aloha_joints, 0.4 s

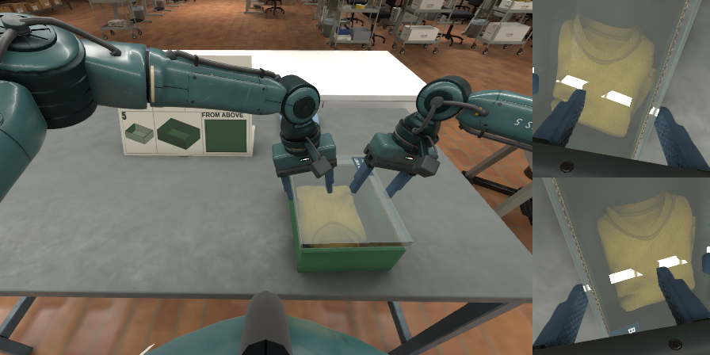R joints 90 56 -92 101 -80 79 -137, 464 -228 121, -1 23 -97, -2 97 23, 72. L joints 104 3 -111 79 113 -61 71, 462 -92 120, 0 -23 -97, -3 97 -23, 72. Torso joints 376. Base. Head 0 43. Camera 112 0 488, 73 0 -69, 0 -100 0
[1.819, 0.044, -1.932, 1.385, 1.974, -1.068, 1.243, 0.66, 1.575, 0.978, -1.601, 1.769, -1.404, 1.384, -2.389, 0.66, 0.376, 0.000, 0.000, 0.000, -0.002, 0.758]

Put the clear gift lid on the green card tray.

[1.809, 0.039, -1.931, 1.390, 1.965, -1.043, 1.251, 0.64, 1.561, 0.981, -1.601, 1.776, -1.403, 1.364, -2.393, 0.64, 0.376, 0.000, 0.000, 0.000, -0.001, 0.759]
